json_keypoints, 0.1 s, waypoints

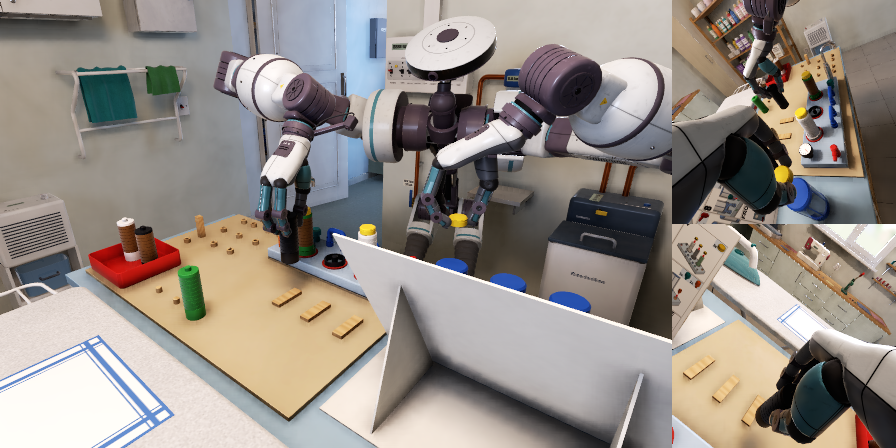R 780 -190 168, 1 0 -100, 99 -16 1, 28, tips 22 32 153, 30 80 154, 6 82 154. L 745 128 213, 0 0 -100, -21 98 0, 22, tips 21 -37 153, 30 -78 154, 6 -80 154. Base. Camera 1444 192 479, -85 -36 -38, -38 92 -2
{"right": {"points": [779.4, -189.7, 287.7, 756.3, -185.9, 167.6, 803.8, -193.5, 167.9], "thumb": [21.6, 32.0, 152.8], "index": [30.0, 79.5, 154.0], "middle": [5.9, 81.6, 154.2]}, "left": {"points": [745.1, 127.6, 333.4, 740.4, 148.2, 213.4, 749.1, 106.9, 213.4], "thumb": [20.5, -36.8, 153.3], "index": [29.7, -78.4, 154.2], "middle": [5.7, -80.4, 154.1]}, "base": [0.0, 0.0, 0.000]}

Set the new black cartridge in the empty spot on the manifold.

{"right": {"points": [762.9, -164.8, 289.7, 746.2, -161.6, 169.7, 779.4, -167.2, 169.7], "thumb": [23.6, 55.8, 146.2], "index": [29.2, 63.6, 149.0], "middle": [6.5, 72.4, 151.1]}, "left": {"points": [744.9, 127.1, 333.4, 742.0, 140.6, 213.4, 748.1, 113.8, 213.4], "thumb": [20.8, -51.7, 149.4], "index": [29.7, -69.2, 151.6], "middle": [6.5, -73.7, 151.4]}, "base": [0.5, -0.3, 0.000]}
